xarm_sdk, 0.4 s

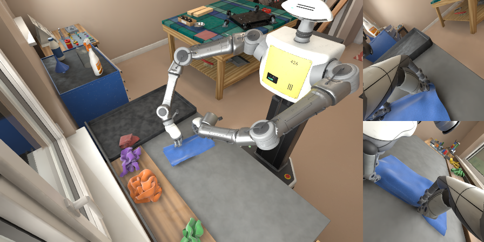R 616 -267 18, 0 4 -100, 8 100 4, 0, tips 17 38 134, 24 53 135, 6 54 135, -11 51 131. L 451 -260 21, 0 -2 -100, 3 100 -2, 0, tips 17 -40 136, 25 -55 136, 7 -56 136, -12 -52 131. Base. Camera 1027 448 1061, -37 -59 -72, -81 59 -7
right.set_servo_cartesian([616.2, -266.9, 17.7, 177.9, -0.2, 175.3])
right.set_gripper_position(0)
right.move_thumb(16.5, 38.4, 134.2)
right.move_index(24.4, 53.1, 135.3)
right.move_middle(6.0, 54.2, 134.8)
right.move_ring(-11.1, 51.2, 131.1)
left.set_servo_cartesian([450.9, -260.0, 21.2, -178.8, -0.1, 178.0])
left.set_gripper_position(0)
left.move_thumb(16.7, -40.1, 135.9)
left.move_index(25.5, -54.8, 136.0)
left.move_middle(6.8, -56.3, 136.0)
left.move_ring(-11.5, -51.9, 131.2)
base.move(0.0, 0.0, 0.0)

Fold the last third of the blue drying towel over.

right.set_servo_cartesian([616.4, -266.4, 16.3, 177.8, -0.2, 175.4])
right.move_thumb(18.5, 59.4, 126.2)
right.move_index(21.4, 41.1, 130.3)
right.move_middle(6.0, 49.2, 131.8)
right.move_ring(-11.1, 50.9, 130.9)
left.set_servo_cartesian([451.0, -259.1, 18.3, -179.0, 0.0, 178.0])
left.move_thumb(19.7, -67.1, 124.9)
left.move_index(21.4, -39.9, 129.0)
left.move_middle(5.8, -48.3, 132.0)
left.move_ring(-11.5, -51.3, 130.9)
